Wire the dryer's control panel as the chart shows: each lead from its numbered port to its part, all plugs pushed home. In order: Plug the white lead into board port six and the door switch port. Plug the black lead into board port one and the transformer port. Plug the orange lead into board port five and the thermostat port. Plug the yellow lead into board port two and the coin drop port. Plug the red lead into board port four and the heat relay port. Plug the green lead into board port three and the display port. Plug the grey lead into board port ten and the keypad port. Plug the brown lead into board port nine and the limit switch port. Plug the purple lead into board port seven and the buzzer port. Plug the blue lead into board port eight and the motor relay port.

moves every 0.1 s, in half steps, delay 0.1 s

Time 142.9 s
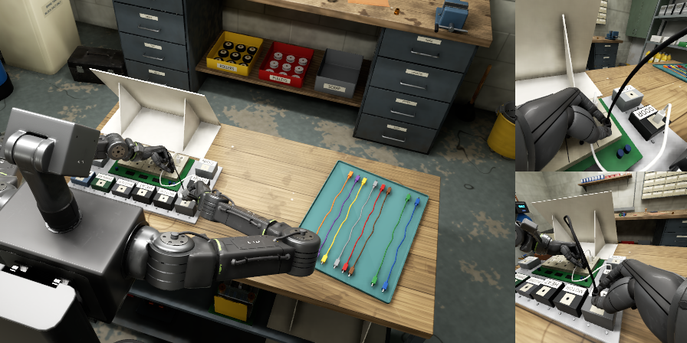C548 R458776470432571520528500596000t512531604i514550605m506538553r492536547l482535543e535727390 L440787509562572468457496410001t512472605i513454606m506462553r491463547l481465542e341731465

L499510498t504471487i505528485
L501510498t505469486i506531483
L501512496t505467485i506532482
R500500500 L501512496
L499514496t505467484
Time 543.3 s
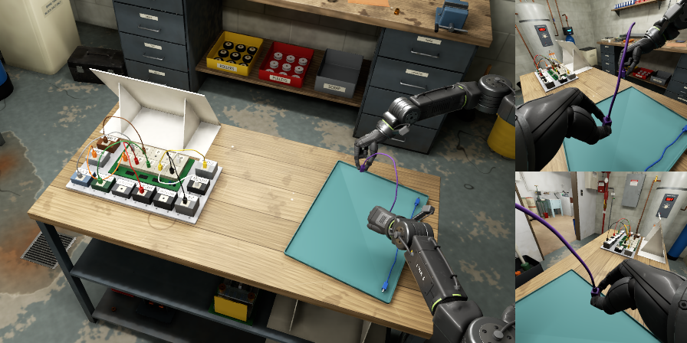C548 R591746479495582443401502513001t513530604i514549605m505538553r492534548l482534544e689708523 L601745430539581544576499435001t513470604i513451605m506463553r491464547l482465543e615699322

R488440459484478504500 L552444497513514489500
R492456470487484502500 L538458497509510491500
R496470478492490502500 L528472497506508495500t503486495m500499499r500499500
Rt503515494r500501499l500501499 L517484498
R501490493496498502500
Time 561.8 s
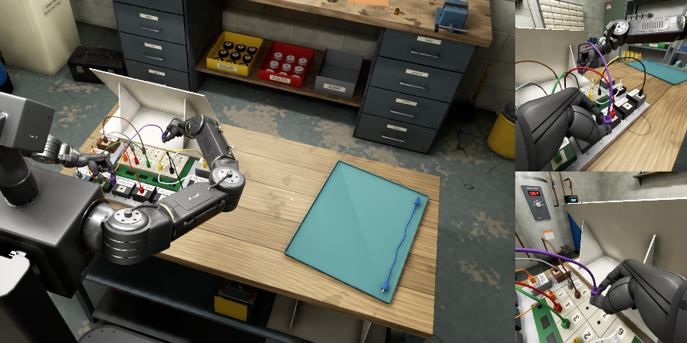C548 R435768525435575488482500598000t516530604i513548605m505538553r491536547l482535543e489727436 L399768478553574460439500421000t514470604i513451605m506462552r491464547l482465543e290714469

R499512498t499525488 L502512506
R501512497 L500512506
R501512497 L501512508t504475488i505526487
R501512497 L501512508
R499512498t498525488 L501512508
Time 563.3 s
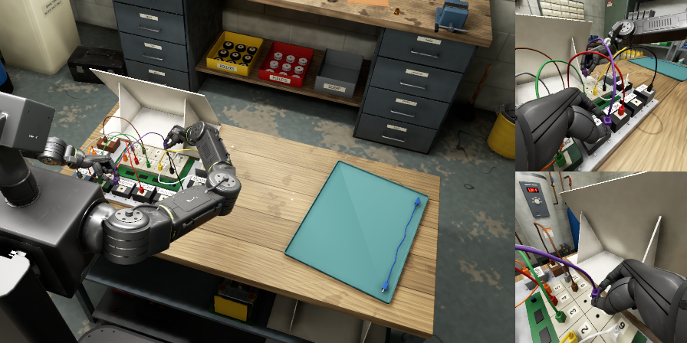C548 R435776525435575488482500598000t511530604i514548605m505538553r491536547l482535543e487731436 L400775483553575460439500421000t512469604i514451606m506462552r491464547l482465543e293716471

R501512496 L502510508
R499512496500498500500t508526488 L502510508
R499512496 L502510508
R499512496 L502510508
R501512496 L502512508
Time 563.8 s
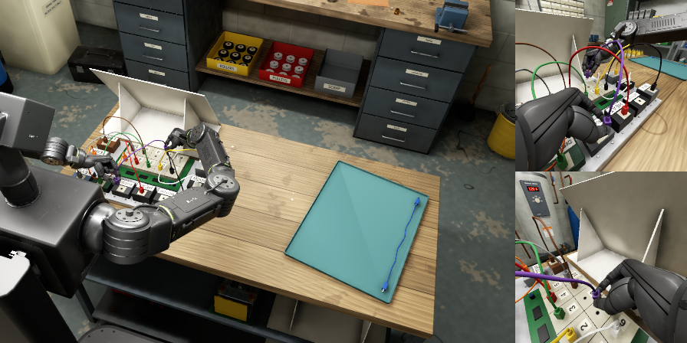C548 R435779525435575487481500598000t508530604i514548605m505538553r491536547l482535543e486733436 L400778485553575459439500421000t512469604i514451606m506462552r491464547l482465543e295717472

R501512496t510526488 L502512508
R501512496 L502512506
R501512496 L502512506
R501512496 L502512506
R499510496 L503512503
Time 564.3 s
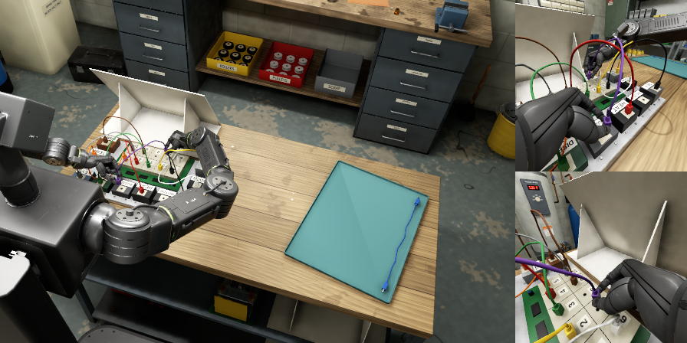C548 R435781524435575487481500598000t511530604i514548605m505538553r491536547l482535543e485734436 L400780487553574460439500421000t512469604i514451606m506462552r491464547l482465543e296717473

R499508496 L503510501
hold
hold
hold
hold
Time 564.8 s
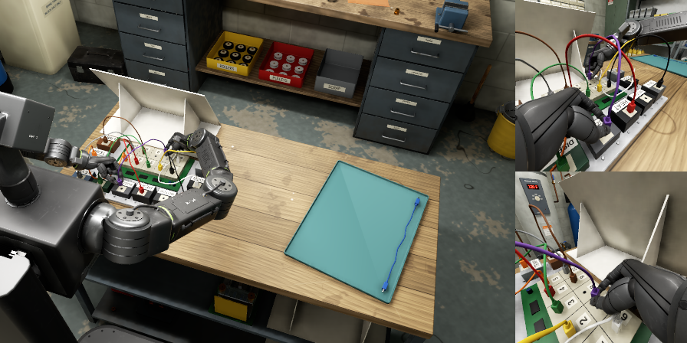C548 R435783524435575487481500598001t514530605i514548605m505538553r491536547l482535543e484735436 L401782488553575460439500421000t512469604i514451606m506462552r491464547l482465543e297718473

hold
L501502497495500497500
L500506500491500497500
L500510500487500493500
L499512503487500493500
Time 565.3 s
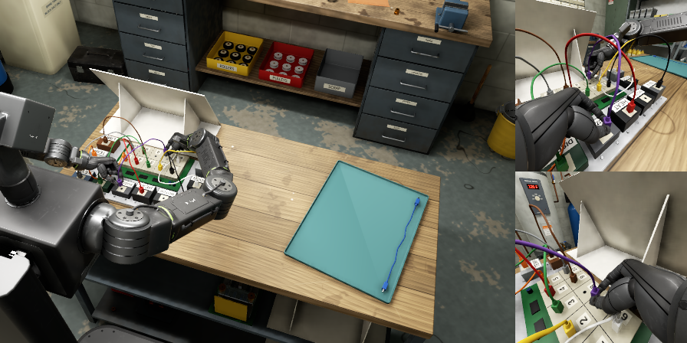C548 R435783524435575487481500598001t515530605i514548605m505538553r491536547l482535543e484735436 L401783488554573458439499421000t512469604i514451606m506462552r491464547l482465543e298718474

L500510500490500495500
L498508501
L499508498
Rt502527487i505476487 L499506498
L501508497
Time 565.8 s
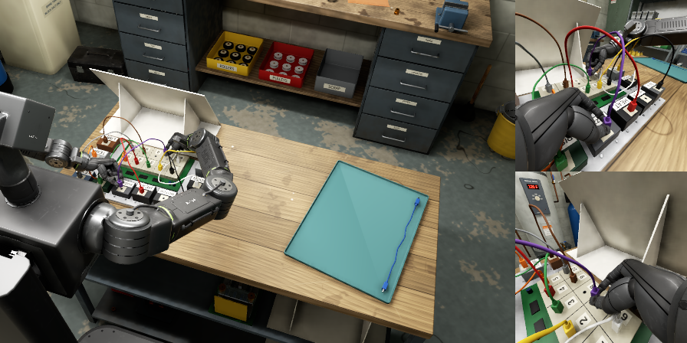C548 R435783524435575487481500598001t515530605i514548605m505538553r491536547l482535543e484735436 L401784489556569454439496421000t512469604i514451606m506462552r491464547l482465543e300715476

L501508497
hold
L501506496
Rt502526488
L501504496
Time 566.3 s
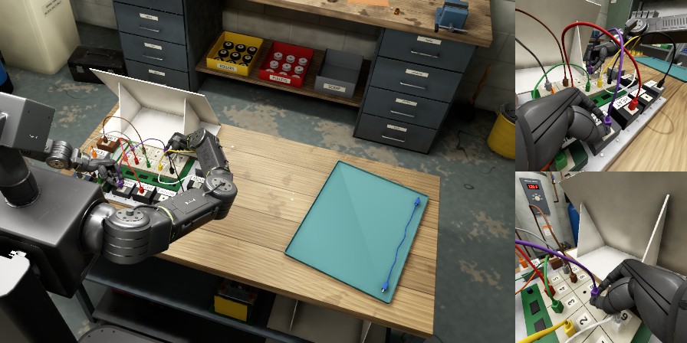C548 R435783524435575487481500598000t515530605i513548605m505538553r491536547l482535543e484735436 L401786489556569454439496421000t512469604i514451606m506462552r491464547l482465543e301715477

hold
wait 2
L501506496t503476489i504525487
L501508496
Rt501526488 L500510494
L500510494
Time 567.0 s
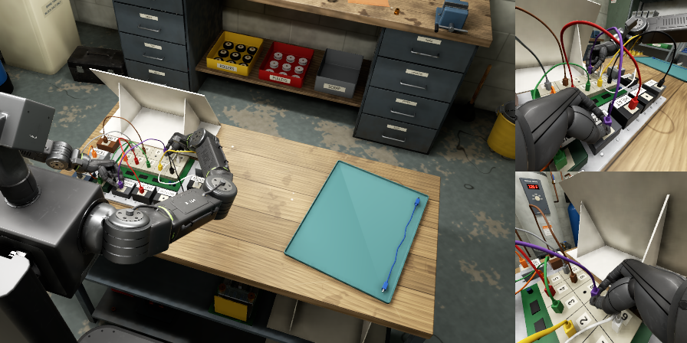C548 R435783524435575487481500598000t515530605i513548605m505538553r491536547l482535543e484735436 L401786489556569454439496421000t512469604i514451606m506462552r491464547l482465543e301716476

L500510494t503477490i503524488
L500510494
L500512494
L500512494
L501514496
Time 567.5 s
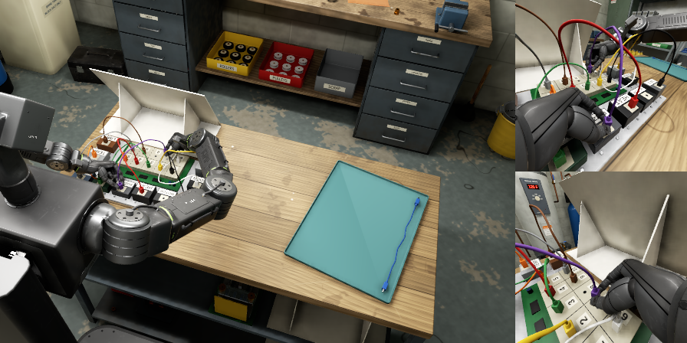C548 R435783524435575487481500598000t514530605i513548605m505538553r491536547l482535543e484735436 L400787488556569454439496421000t512469604i515451606m506462552r491464547l482465543e301717476

L501514496
hold
L500512494
L500514494
hold
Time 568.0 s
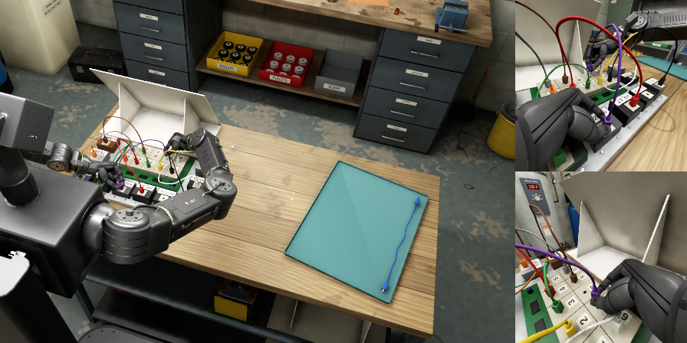C548 R435783524435575487481500598000t514530605i513548605m505538553r491536547l482535543e484735436 L400788489556569454439496421000t512469604i515451606m506462552r491464547l482465543e301718476

L500514494
hold
hold
hold
hold
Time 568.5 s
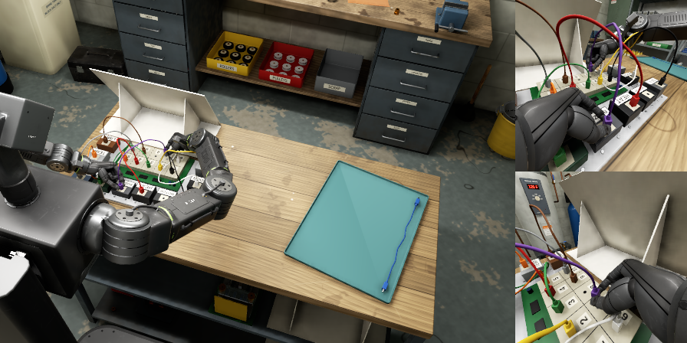C548 R435783524435575487481500598000t514530605i513548605m505538553r491536547l482535543e484735436 L400788489556568454439497421000t513469604i515451606m506462552r491464547l482465543e301718476

L502508493
L502504493
L502500493
L501498491
R501498497 L500494494
L500492494
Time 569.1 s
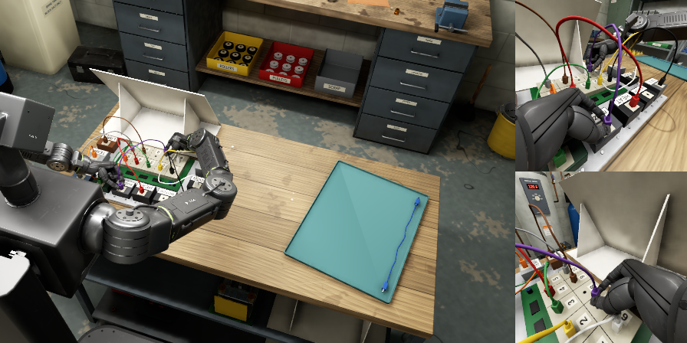C548 R435783524435575487481500598000t514530605i513548605m505538553r491536547l482535543e484735436 L401788489556569454439496421000t512469604i515451606m506462552r491464547l482465543e301718476

L500492494
hold
Lt505477490
hold
Rt501526488
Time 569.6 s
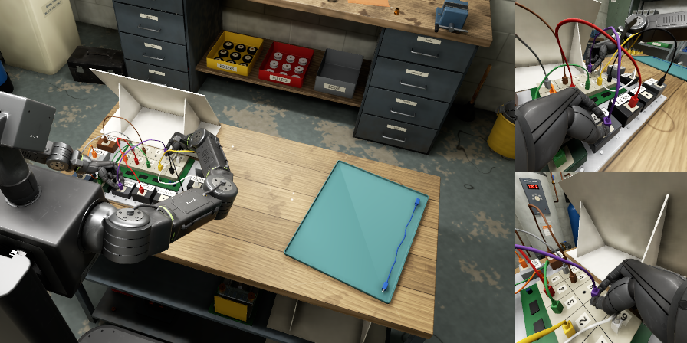C548 R435783524435575487481500598000t514530605i513548605m505538553r491536547l482535543e484735436 L400787488556569453439496421000t510469604i515451606m506462552r491464547l482465543e300717476

hold
hold
Lt507477490
hold
hold
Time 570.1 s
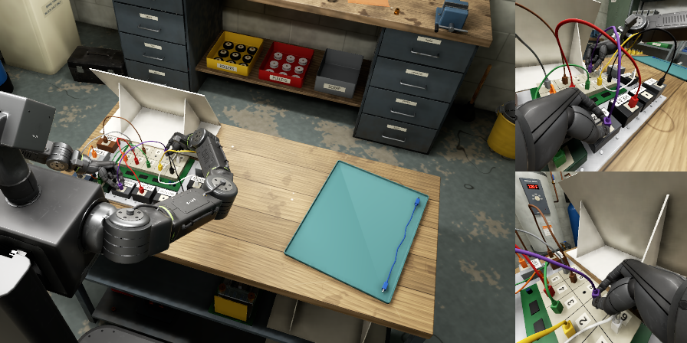C548 R435783524435575487481500598000t510530604i513548605m505538553r491536547l482535543e484735436 L400787488556569453439496421000t510469604i515451606m506462552r491464547l482465543e300717476

hold
R501500496499500503500t508525488
R503504495497500503500
R503508495494500506500
R503510495492500507500t510526488
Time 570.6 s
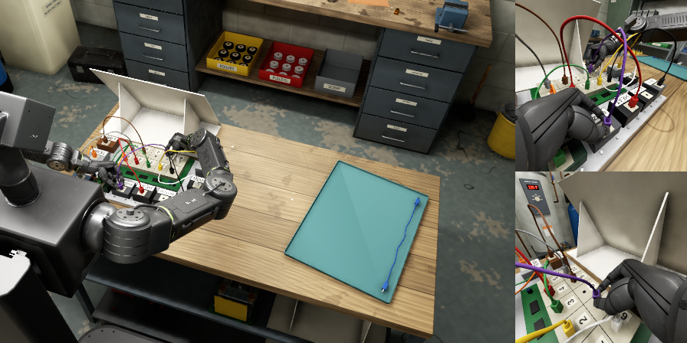C548 R436784524434574486481501598000t508530604i513548605m505538553r491536547l482535543e484735436 L400787488556569453439496421000t511469604i515451606m506462552r491464547l482465543e300717476

R503510495
R501508497 Lt508477490
R501506497t506527488
R501506497
R501506496
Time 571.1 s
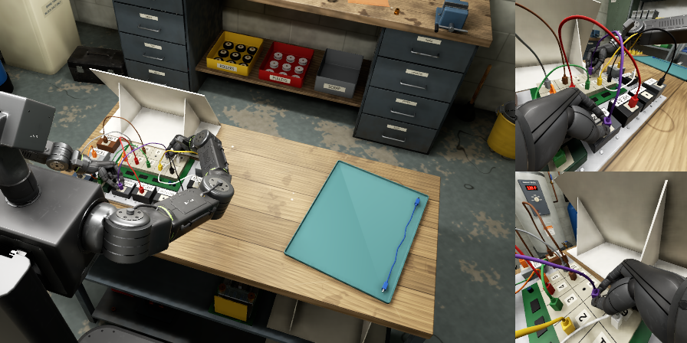C548 R436786524432571484481504598000t511530604i513548605m505538553r491536547l482535543e482737437 L400787488556569453439496421000t511469604i515451606m506462552r491464547l482465543e300717476

R501508496
R499508496
R499508496
R501498496 L501498497
hold
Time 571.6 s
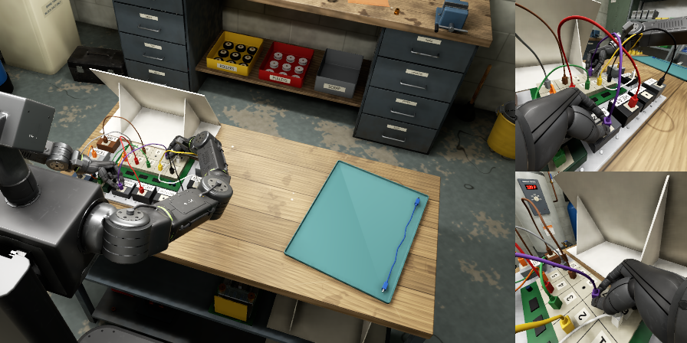C548 R436787524432572484481504598000t511530604i513548605m505538553r491536547l482535543e481737437 L400787488556569453439496421000t511469604i515451606m506462552r491464547l482465543e300717476

hold
R501496497 L501498496
Lt508477489i503524488
hold
hold
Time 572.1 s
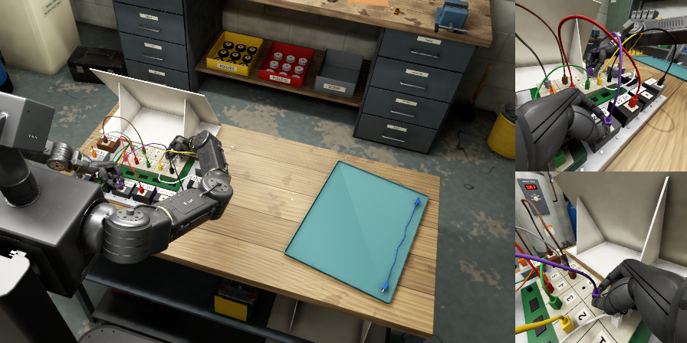C548 R436786524432572484481504598000t511530604i513548605m505538553r491536547l482535543e481737437 L400787488556569453439496421000t512469604i514451606m506462552r491464547l482465543e300717476

R499500496
R497500497
R495502497
hold
R497502499
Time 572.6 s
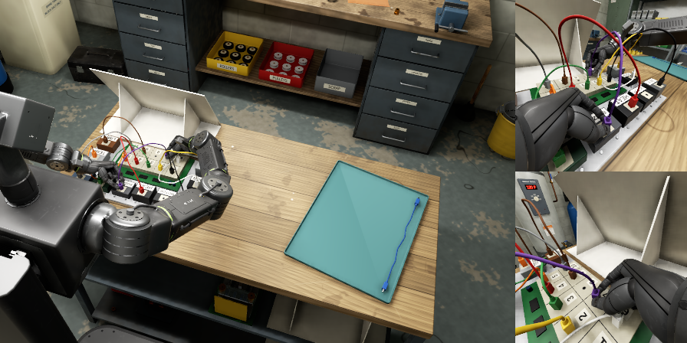C548 R436787524432572484481504598000t511530604i513548605m505538553r491536547l482535543e481737437 L401787488556569454439496421000t512469604i514451606m506462552r491464547l482465543e300717476

R499504498
hold
hold
hold
hold
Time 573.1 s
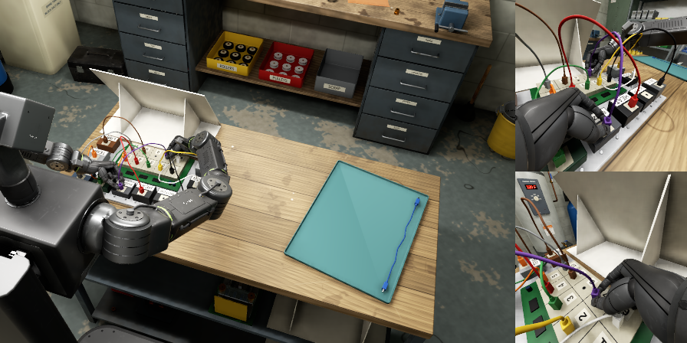C548 R435787524432572484481504598001t512530605i513548605m505538553r491536547l482535543e480737437 L401787488556569454439496421000t512469604i514451606m506462552r491464547l482465543e300717476

R499502496t504526488i505477488
R498504494
R500508494
R500510494t503525489i504478489
R500510494
R499510492
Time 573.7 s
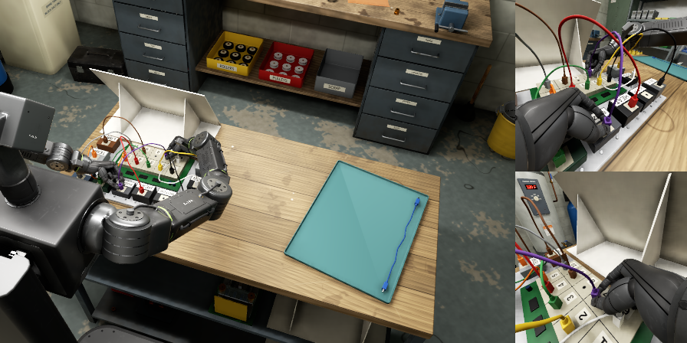C548 R435787524432572484481504598001t512530604i514548605m505538553r491536547l482535543e480738437 L400787488556569454439496421000t512468604i514451606m506462552r491464547l482465543e300717476

R499510492 Lt509477490i504524489
R499512492
R500512494498500501500
R498514494
R498516494
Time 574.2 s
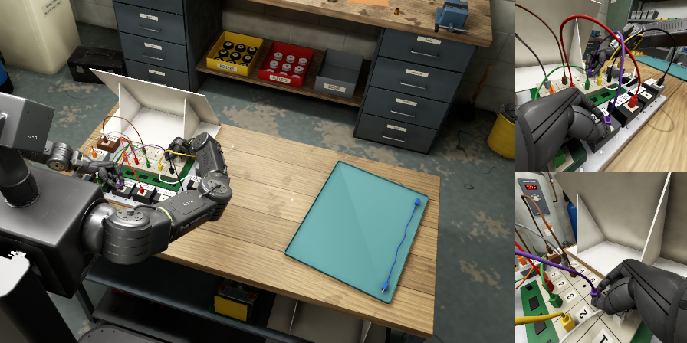C548 R435788524432572484481504598000t512530604i515548605m505538553r491536547l482535543e480738437 L401787488556569454439496421000t512468604i513450606m506462552r491464547l482465543e301717476

R498518494
R498518494
R498518494
hold
hold
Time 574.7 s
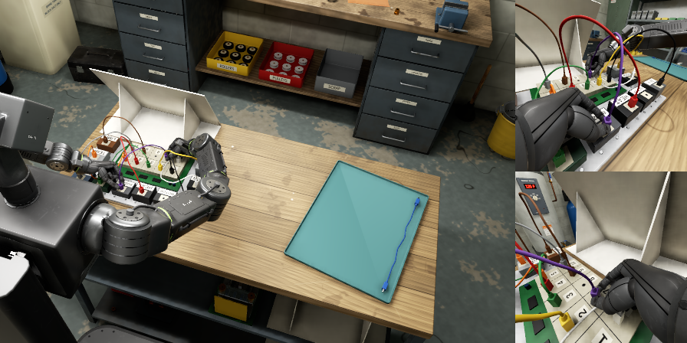C548 R436789524432571484482504598000t513530604i515548605m505538553r491536547l482535543e479738437 L401787488556569454439496421000t513468604i513450606m506462552r491464547l482465543e301717476

hold
Lt507478490
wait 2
R498506494
R498502494
R498498494
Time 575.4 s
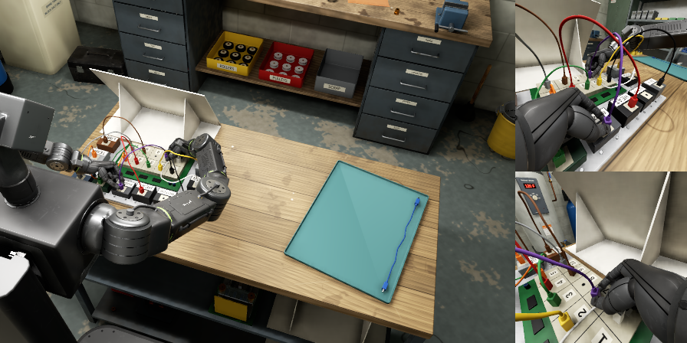C548 R436789524432572484482504598000t513530604i515548605m505538553r491536547l482535543e479739437 L401787488556569454439496421000t513468604i513450606m506462552r491464547l482465543e301717476

R498496494
R498492494
R498488494
hold
hold
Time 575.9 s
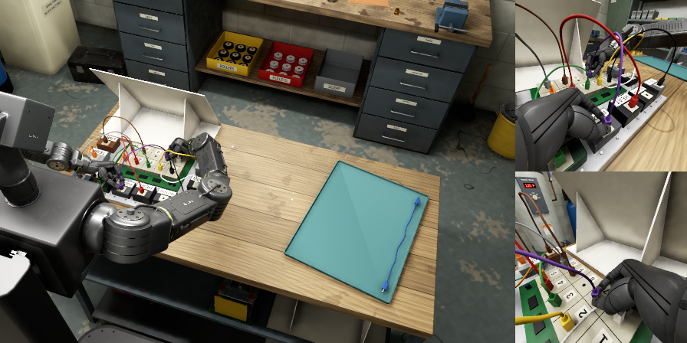C548 R435789524432572484482505598000t511530604i514548605m505538553r491536547l482535543e480738436 L401787488556569454439496421000t513468604i513450606m506462552r491464547l482465543e300717476

Lt505478490i505525488
hold
R501492497501500502500
hold
hold
